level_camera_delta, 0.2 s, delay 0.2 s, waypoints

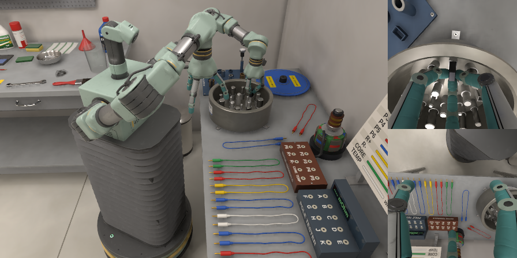R 15 544 853, 0 100 0, 45 0 89, 142, tips 0 -82 147, 71 41 147, -71 41 147. L 262 762 1241, -2 100 5, 99 3 -16, 7, tips 0 12 145, 13 -6 144, -7 -4 144. Base. Camera 1707, -2 63 78, 100 2 0

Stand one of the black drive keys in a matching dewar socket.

R500500500500500500500 L500498500501500501504t500503500i502499500m498499500 B500500499
